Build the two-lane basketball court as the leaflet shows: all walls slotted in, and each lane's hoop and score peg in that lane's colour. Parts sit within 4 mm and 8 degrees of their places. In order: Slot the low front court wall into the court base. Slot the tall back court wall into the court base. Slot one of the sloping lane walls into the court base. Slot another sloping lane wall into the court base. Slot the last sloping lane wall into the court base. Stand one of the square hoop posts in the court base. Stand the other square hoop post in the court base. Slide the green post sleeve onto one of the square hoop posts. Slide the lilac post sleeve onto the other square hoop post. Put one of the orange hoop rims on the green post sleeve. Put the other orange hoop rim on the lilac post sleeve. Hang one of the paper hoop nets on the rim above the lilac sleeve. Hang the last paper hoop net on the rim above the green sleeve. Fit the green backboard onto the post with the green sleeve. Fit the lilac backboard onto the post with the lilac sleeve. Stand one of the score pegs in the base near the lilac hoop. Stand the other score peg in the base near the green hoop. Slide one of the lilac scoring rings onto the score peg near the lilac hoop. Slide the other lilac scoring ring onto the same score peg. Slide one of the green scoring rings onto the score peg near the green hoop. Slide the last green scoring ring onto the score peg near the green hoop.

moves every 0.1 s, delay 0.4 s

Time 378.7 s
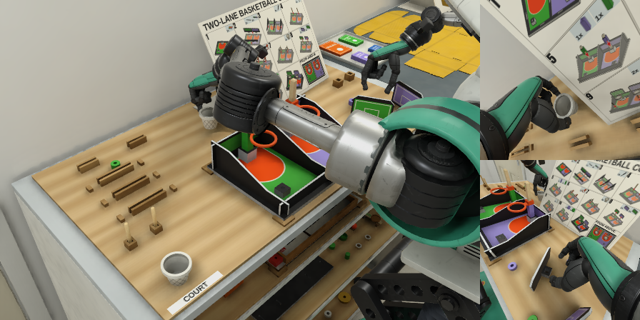C538 R589653529485589457405500532027t515517624i515576625m507544574r490540566l479539560e685593495 L475657504493599490576499435033t515486624i515420625m506456565r490459557l478459552e498590408

L500496498
L501492497501500499500e497492496
L502485495501502499500
L505479493501505499500
L508472494500508499500
L511471494500511499500
L512471494500513500500
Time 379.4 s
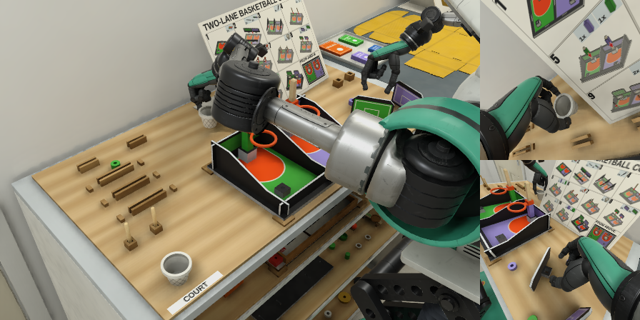C538 R589653529485589457405500533027t515517624i515576625m507544574r490540566l479539560e685594495 L475655503493599491575499434033t515486624i515420625m506456565r490459557l478459552e497588406

L511470493500513500500e495484485
L511470493499512500500
L511469493500512500500
L513476492500514499500
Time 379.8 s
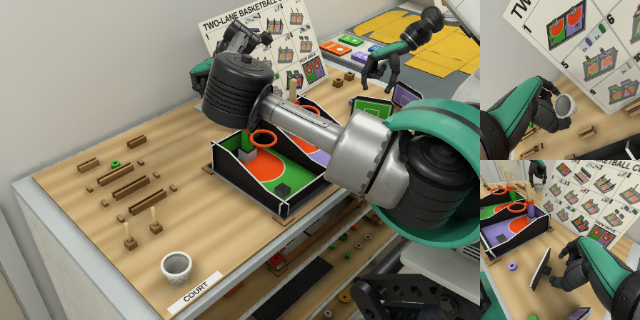C538 R589653529485589457405500532027t515517624i515576625m507544574r490540566l479539560e685594495 L479642500493599493564499423033t515486624i515420625m506456565r490459557l478459552e493582400

L513475493500515499500
L515480493500515500500
L517485492500516500500
L517488492500516500500
